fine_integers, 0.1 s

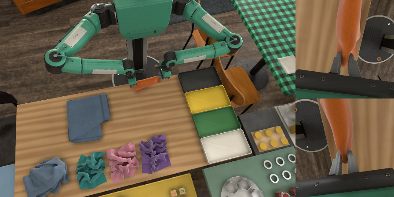R 407 -135 119, 0 14 -99, 100 0 0, 13. L 405 47 119, 0 -21 -98, -100 0 0, 16. Base. Camera 1034 -239 1293, -39 13 -91, 25 97 3
40745,-13458,11909,-21477,-21499,-1477,1337,40514,4726,11866,21062,-21129,2185,1614,0,0,0

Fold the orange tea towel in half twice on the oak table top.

40955,-13404,11733,-21469,-21499,-1500,937,40823,4772,11694,21055,-21123,2195,1065,-1,4,-3
